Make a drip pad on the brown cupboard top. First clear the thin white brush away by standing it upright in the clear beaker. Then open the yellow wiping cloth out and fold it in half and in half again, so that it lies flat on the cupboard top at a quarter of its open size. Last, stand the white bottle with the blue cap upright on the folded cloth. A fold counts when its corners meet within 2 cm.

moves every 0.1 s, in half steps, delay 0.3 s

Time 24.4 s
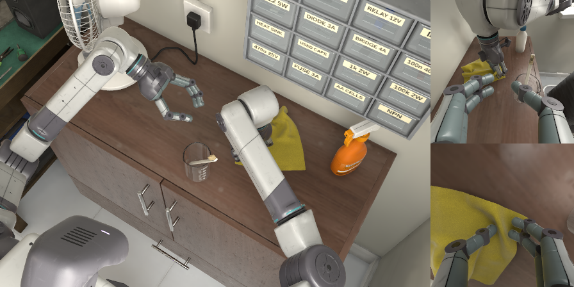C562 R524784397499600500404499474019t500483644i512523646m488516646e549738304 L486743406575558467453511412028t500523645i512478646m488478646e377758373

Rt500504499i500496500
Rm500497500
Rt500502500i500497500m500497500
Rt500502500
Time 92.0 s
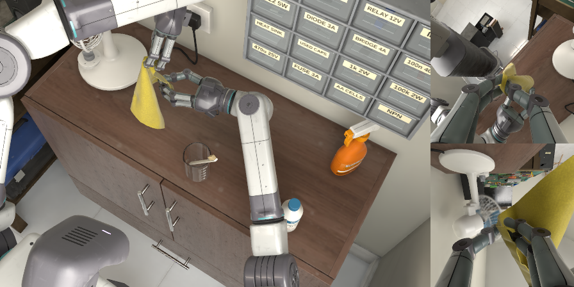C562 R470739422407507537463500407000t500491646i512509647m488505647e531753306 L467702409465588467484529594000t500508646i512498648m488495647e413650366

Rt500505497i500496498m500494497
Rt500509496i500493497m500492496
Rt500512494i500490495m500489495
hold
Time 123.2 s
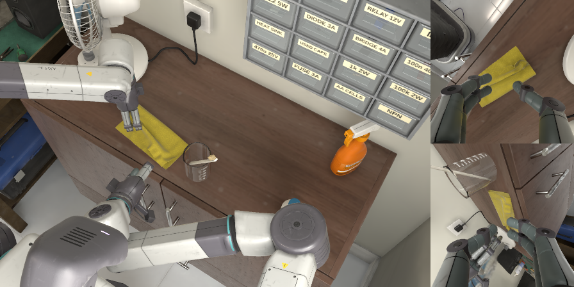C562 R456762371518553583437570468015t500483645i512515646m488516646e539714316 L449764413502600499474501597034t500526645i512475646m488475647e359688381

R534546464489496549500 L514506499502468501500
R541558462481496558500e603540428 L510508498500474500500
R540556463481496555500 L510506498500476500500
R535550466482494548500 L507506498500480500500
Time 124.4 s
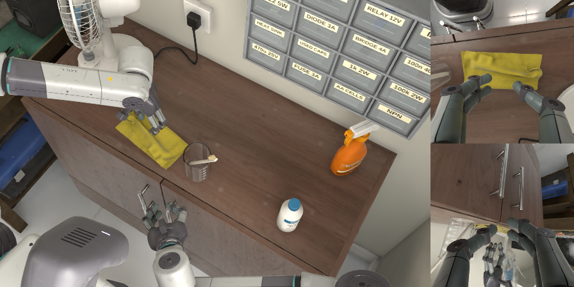C562 R469782355480557580406513468015t500483645i512515646m488516646e571729288 L456768412500600500425500566034t500526645i512475646m488475647e367686384

L486504507
L473516516
L462524522e484512497
L459526525
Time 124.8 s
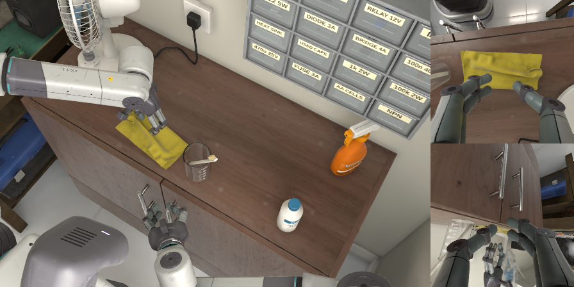C562 R469782355480557580406513468015t500483645i512515646m488516646e571729288 L456768412500600500425500566034t500526645i512475646m488475647e366687384

L466520521
L474516515
L486506507
hold
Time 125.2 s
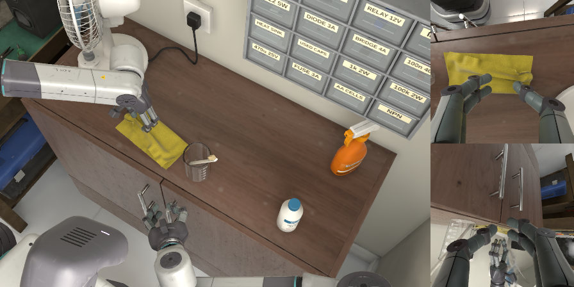C562 R469782355480557580406513468015t500483645i512515646m488516646e571729288 L449773417500600500425500566034t500526645i512475646m488475647e362689383

hold
hold
L500510497
L500526497
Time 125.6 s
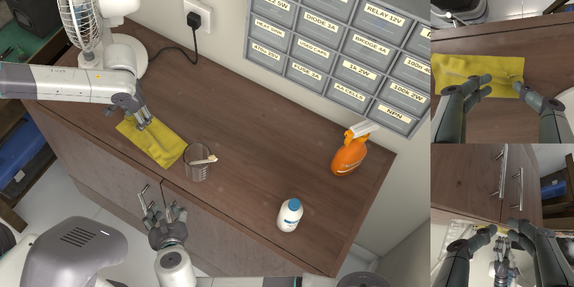C562 R469782355480557580406513468015t500483645i512515646m488516646e571729288 L446775419500600500425500566034t500526645i512475646m488475647e360691382

L500534494e506528508
L497530492
L486520488
L476506487
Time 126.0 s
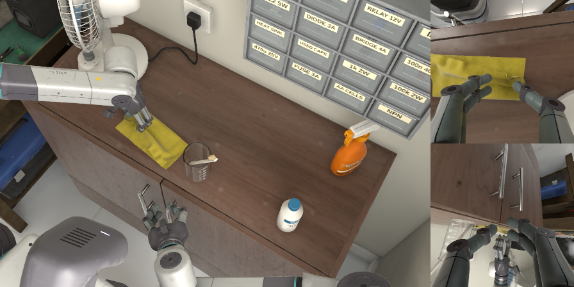C562 R469782355480557580406513468015t500483645i512515646m488516646e571729288 L446779419500600500425500566034t500526645i512475646m488475647e360693383

L471500485
L472496484
L473496485
L473496485
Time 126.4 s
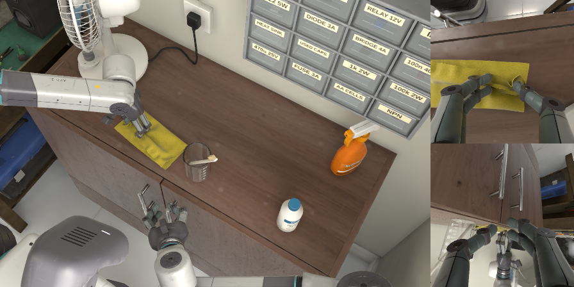C562 R469782355480557580406513468015t500483645i512515646m488516646e571729288 L442783417500600500425500566034t500526645i512475646m488475647e356696381

L472496484
L473492485
L484472488
L497452492
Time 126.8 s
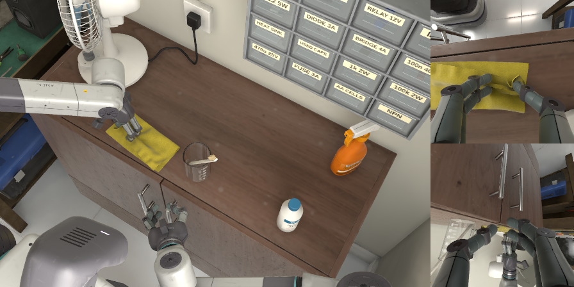C562 R469782355480557580406513468015t500483645i512515646m488516646e571729288 L437783414500600500425500566034t500526645i512475646m488475647e350698378

L504446493
L507452492e504482501
L504468495
hold
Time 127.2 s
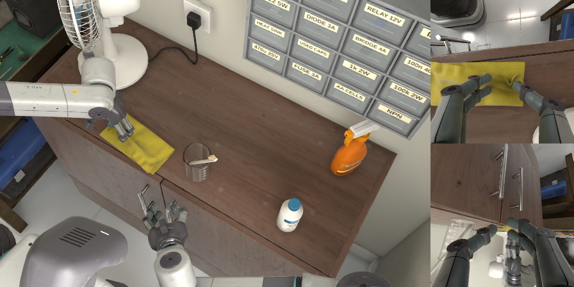C562 R469782355480557580406513468015t500483645i512515646m488516646e571729288 L434777412500600500425500566034t500526645i512475646m488475647e346698375

hold
hold
L514500499502498501500t500503500i500497500m500497500
L527502500t500508500i500491500m500491500
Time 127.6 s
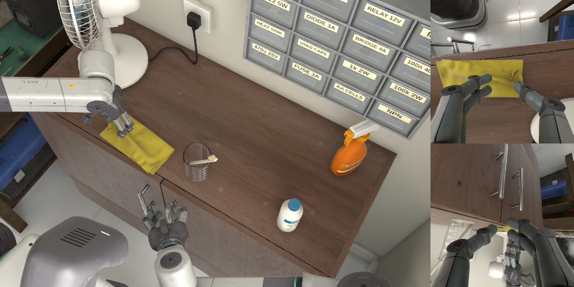C562 R469782355480557580406513468015t500483645i512515646m488516646e571729288 L434772412500600500425500566034t500526645i512475646m488475647e347696375

L531504501500498500500t500513500i500486500m500486500
L530504499500496500500t500513500i500487500m500487500
L530504499
L531504501500498500500t500504500
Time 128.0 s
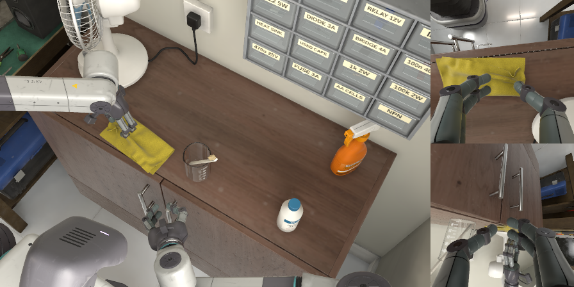C562 R469782355480557580406513468015t500483645i512515646m488516646e571729288 L438773412499600500424499565045t500531646i512470646m488470647e351695378

L531506501500498500500
L530506499500496500500
L530506499
L528508498
